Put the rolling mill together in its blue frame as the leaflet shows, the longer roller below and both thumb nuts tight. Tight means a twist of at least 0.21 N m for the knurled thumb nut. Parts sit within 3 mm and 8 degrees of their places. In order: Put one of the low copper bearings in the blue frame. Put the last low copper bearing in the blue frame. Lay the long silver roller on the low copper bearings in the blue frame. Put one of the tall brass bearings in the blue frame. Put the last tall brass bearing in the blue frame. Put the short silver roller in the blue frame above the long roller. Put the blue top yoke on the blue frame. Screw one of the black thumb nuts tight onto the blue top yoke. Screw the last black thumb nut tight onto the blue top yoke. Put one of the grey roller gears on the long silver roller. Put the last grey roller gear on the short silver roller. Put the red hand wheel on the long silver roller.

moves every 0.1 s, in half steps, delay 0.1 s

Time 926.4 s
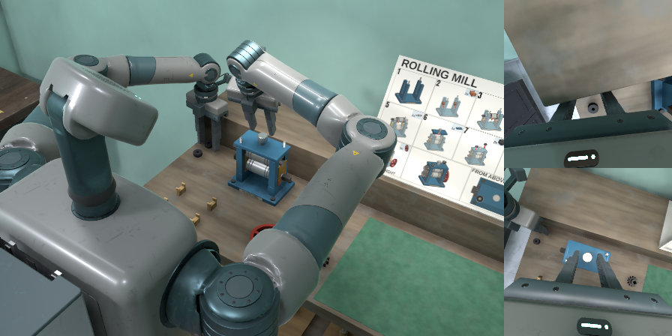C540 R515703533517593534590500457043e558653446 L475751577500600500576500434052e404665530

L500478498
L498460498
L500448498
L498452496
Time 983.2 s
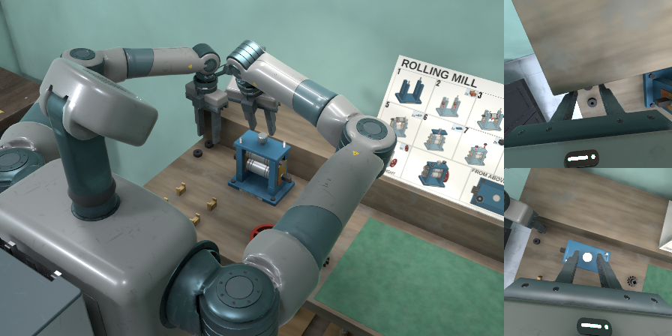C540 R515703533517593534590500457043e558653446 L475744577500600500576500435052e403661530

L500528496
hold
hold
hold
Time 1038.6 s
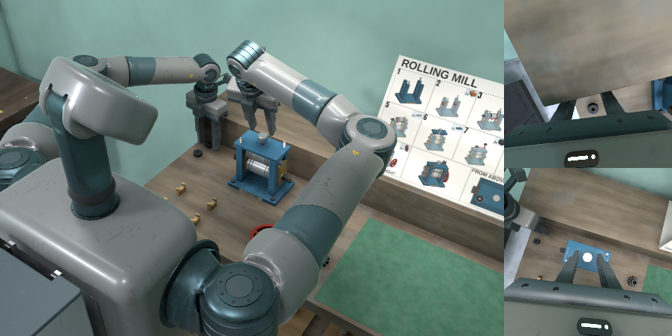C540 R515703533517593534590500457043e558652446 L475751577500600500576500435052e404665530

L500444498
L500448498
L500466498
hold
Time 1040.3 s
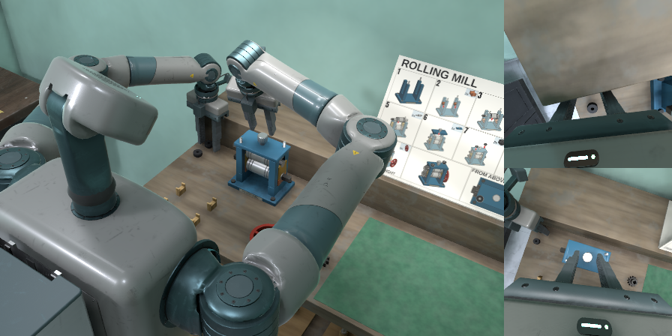C540 R515703533517593534590500457043e558652446 L475751577499600500576500435052e404665530

L500448498e516478501
L498454498e514478499
L498468498
hold
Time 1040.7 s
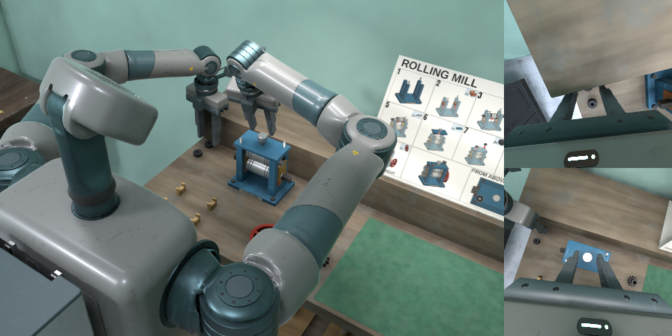C540 R515703533517593534590500457043e558653446 L475744577499600500576501435052e403661530

hold
hold
hold
L500520496500500498500
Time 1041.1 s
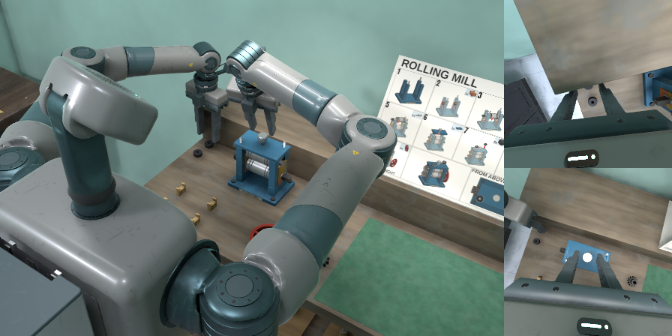C540 R515704533517593534590500457043e558652446 L475742578499600500576501435052e403660530

L500538494
L500550494
L500544494
L500526496
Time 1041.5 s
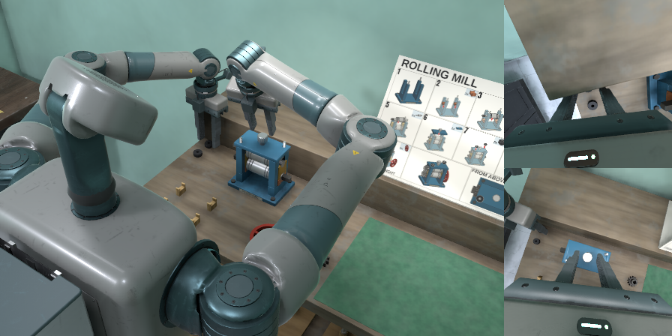C540 R515703533517593534590500457043e558652446 L475747577500600500576500435052e404662530

hold
L498502496
hold
hold
hold
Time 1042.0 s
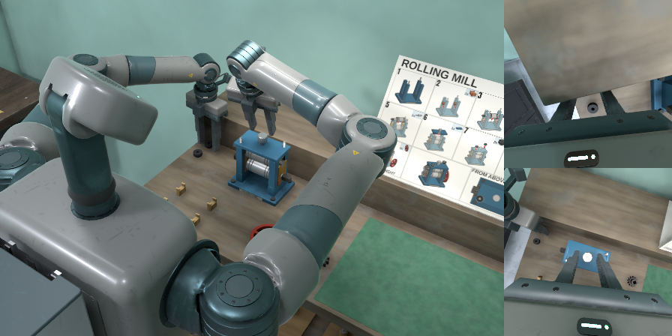C540 R515703533517593534590500457043e558652446 L475751577500600500576500435052e404664530

L500478498
L500460498
L500448498
L500452498
L500466498
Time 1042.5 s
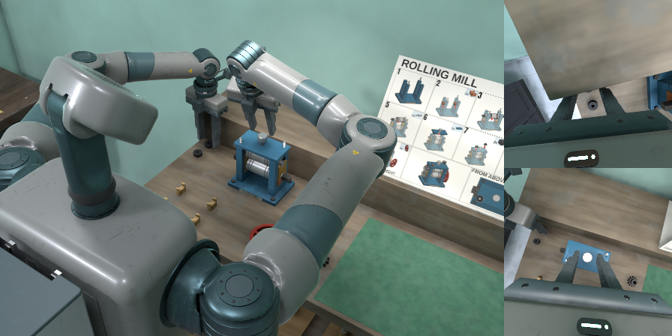C540 R515704533517593534590500457043e558652446 L475747577500600500576500435052e403662530

hold
hold
hold
L500520494
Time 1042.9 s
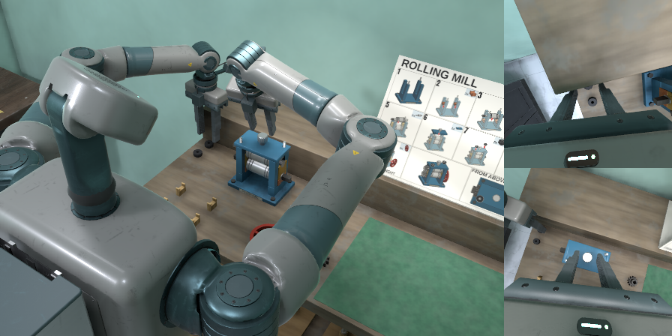C540 R515703533517593534590500457043e558652446 L475742578500600500576500435052e403660530

L500540494
L498552494
L498546496
L498528496
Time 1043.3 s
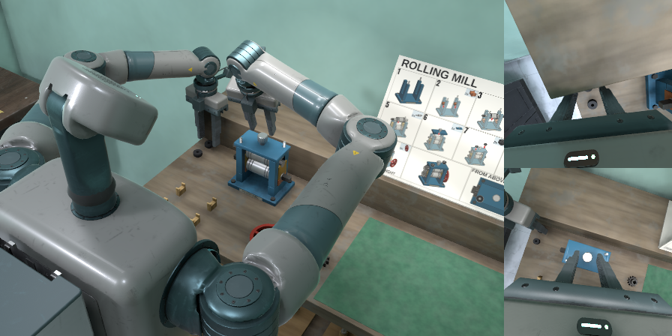C540 R515703533517593534590500457043e558652446 L475747577500600500576500435052e404663530

hold
L500502496
hold
hold
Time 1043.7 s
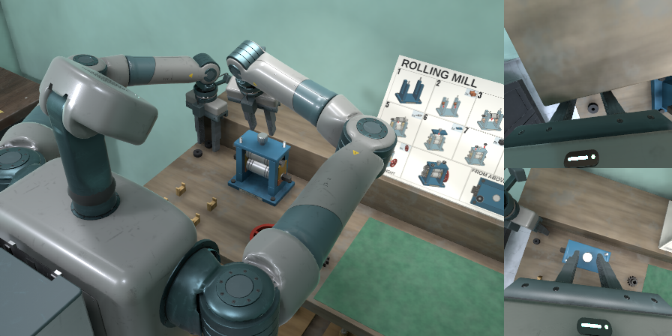C540 R515703533517593534590500457043e558652446 L475751577500600500576500435052e404665530

L500478496
L498458496
L500446496
L500450496500500502500
L500466496
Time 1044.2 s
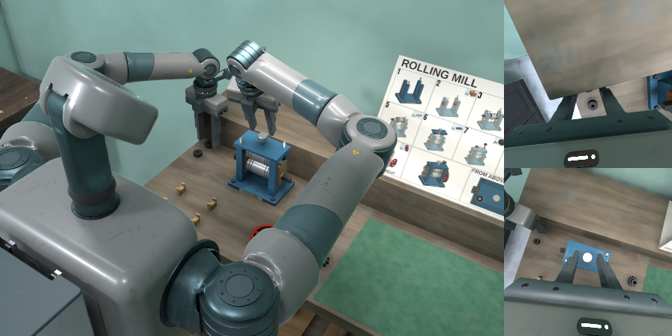C540 R515703533517593534590500457043e558652446 L475746577500600500576500435052e403662530

hold
hold
hold
L498520498
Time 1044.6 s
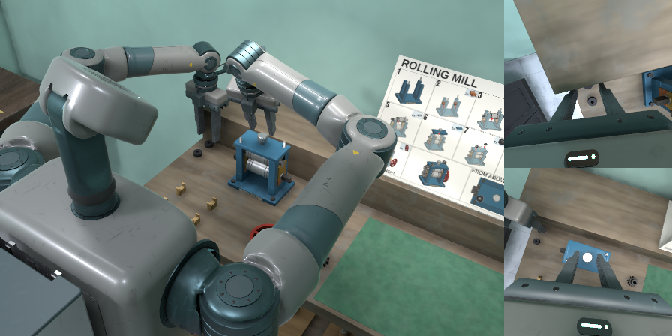C540 R515703533517593534590500457043e558652446 L475742577499600500576500435052e403660530

L498540500
L498552498
L500544498
L500528496
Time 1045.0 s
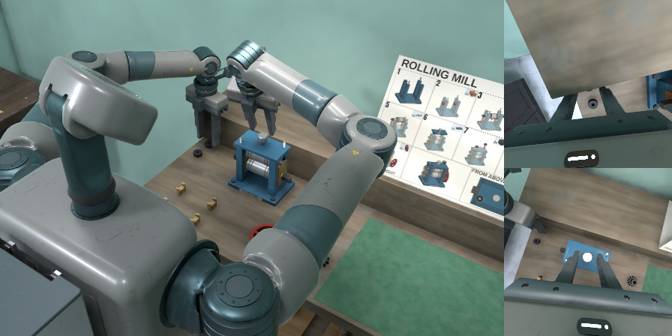C540 R515703533517593534590500457043e558652446 L474747578499600500576500435052e404663530

hold
hold
hold
L500480498
